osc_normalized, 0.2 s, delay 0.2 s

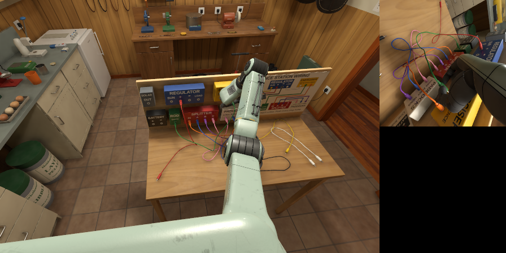R 346 733 267, 39 47 -79, -90 2 -43, 0, tips 22 42 129, 24 69 130, 8 54 76, -13 51 68. Base. Head 83 48. Camera 40 79 847, 8 66 -74, 99 -12 0

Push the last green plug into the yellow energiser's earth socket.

[-0.002, 0.030, 0.001, 0.000, 0.000, 0.000, 1.00, -0.006, -0.006, 0.006, 0.000, 0.000, 0.000, 0.000, 0.000, 0.000, 0.000, 0.000, 0.000, 0.000, 0.000, 0.000, 0.000, 0.000]
